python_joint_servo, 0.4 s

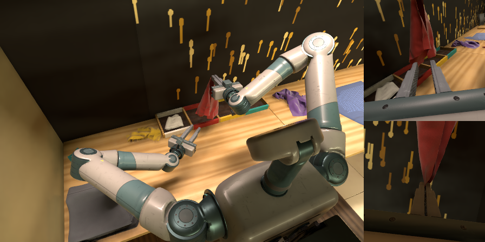R joints 125 28 -125 136 27 -92 -56, 665 -155 428, 97 -10 -21, 10 99 0, 2. L joints 84 39 -122 129 141 48 -66, 571 -16 212, 63 -76 -14, -77 -64 0, 30. Torso joints 735. Base. Camera -118 326 1097, 63 -25 -73, -37 -93 -1
right.servo_j([2.182, 0.491, -2.187, 2.371, 0.476, -1.614, -0.979])
right.gripper.move(0.002)
left.servo_j([1.466, 0.673, -2.126, 2.259, 2.462, 0.842, -1.144])
left.gripper.move(0.030)
torso.move(0.735)
base.move(0.000, 0.000, 0.000)

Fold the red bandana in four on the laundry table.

right.servo_j([2.193, 0.547, -2.205, 2.403, 0.401, -1.522, -1.015])
right.gripper.move(0.000)
left.servo_j([1.452, 0.692, -2.109, 2.219, 2.378, 0.745, -1.087])
